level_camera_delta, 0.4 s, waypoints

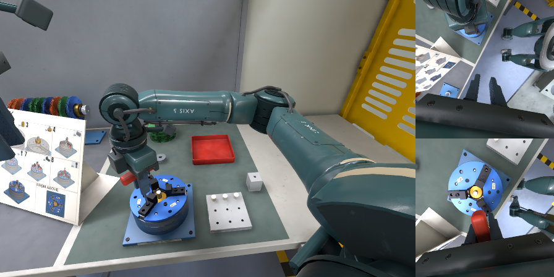R -157 350 309, -1 100 -2, 73 -1 -68, 17. L -248 136 187, 0 100 0, 37 0 -93, 22. Base. Head -37 34. Camera 515, 0 57 82, 100 0 0

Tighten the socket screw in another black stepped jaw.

R500496500500438500483 L500500500 B500500500
